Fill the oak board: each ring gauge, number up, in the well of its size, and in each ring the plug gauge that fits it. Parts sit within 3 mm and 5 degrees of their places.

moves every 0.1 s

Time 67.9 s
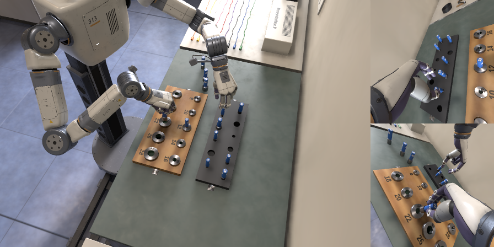C555 R479729421503600500598497522009t515533624i523556625m506560625r490543556l478542551e389718380 L537725430500600500461500592036t515479624i524427625m507427625r490460566l479461560e518702530

R499510505 L521514508500496500500
L510514504
L502509501500499499500
hold
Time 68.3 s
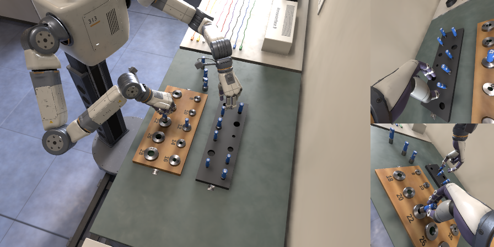C555 R478731422503600500598497522009t515533624i523556625m506560625r490543556l478542551e388719381 L541729432500600500459500591036t515479624i524427625m507427625r490460566l479461560e518703533

hold
hold
hold
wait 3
R499502499504500501500 L499510500
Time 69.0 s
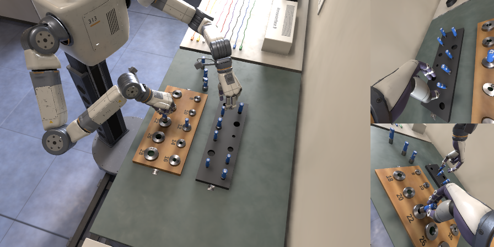C555 R478731422503600500598497522009t515533624i523556625m506560625r490543556l478542551e388719381 L541729432500600500459500591036t515479624i524427625m507427625r490460566l479461560e518703533

R499505498507500501500i499496499m500492496 L499519500t500496500i500504500m500504500
R499506497 L499523500i499502500m500501500
R500505498 L501519500t500496500i500504500m500504500
R501503496 L501515500t500496500i500505500m500504500
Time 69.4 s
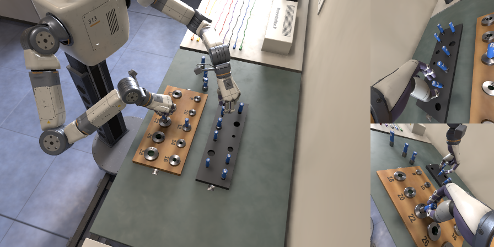C555 R478733421502600507598496522010t515533624i523556625m506559625r490543556l478542551e385719381 L541737432500600500459500591030t515475624i524430625m507430625r490460566l479461560e516706533

R501502495 L500511501t500496500
R500502497498500500500 Lt500496500i500505500m500504500
R499503502496500499500 L500502500t500496500i500505500m500504500
R499504506494500498500 Lt500496500i500505500m500504500
